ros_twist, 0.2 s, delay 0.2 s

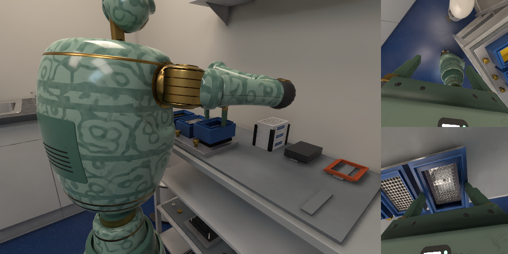R 427 -168 127, 0 -1 -100, -35 -94 0, 95. L 380 345 219, 0 0 -100, 29 -96 0, 110. Base. Camera -368 -533 400, 80 50 -33, 53 -85 1

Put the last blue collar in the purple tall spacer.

right_twist: {linear: {x: -0.001, y: 0.000, z: -0.026}, angular: {x: 0.00, y: 0.00, z: 0.00}}
right_gripper: {position: 0.081}
left_twist: {linear: {x: 0.000, y: 0.000, z: 0.000}, angular: {x: 0.00, y: 0.00, z: 0.00}}
left_gripper: {position: 0.110}
cmd_vel: {linear: {x: 0.000, y: 0.000}, angular: {z: 0.00}}
